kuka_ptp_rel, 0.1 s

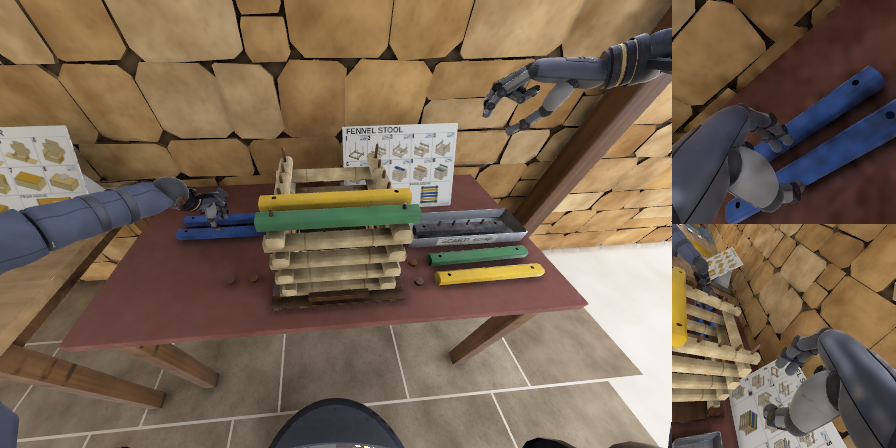R joints 103 63 -77 68 137 -75 -52, 589 -339 400, 22 40 -89, 42 78 45, 43, tips 15 18 124, 24 76 125, 7 76 125, -10 40 66, -21 39 59. L joints 89 54 -107 80 67 -42 43, 660 367 58, 0 0 -100, -100 -6 0, 42, tips 15 -18 124, 24 -75 126, 6 -75 126, -10 -40 66, -21 -39 60. Torso joints 606. Base. Head -1 45. Camera 132 -1 568, 71 -1 -71, -2 -100 0

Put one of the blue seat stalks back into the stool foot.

R: PTP_REL {A1 -0.01, A2 -0.04, A3 -0.01, A4 -0.07, A5 0.00, A6 -0.01, A7 -0.02}
R: GRIP(43.5)
L: PTP_REL {A1 -0.70, A2 -0.27, A3 -0.01, A4 -0.46, A5 -0.37, A6 0.59, A7 0.24}
L: GRIP(41.9)
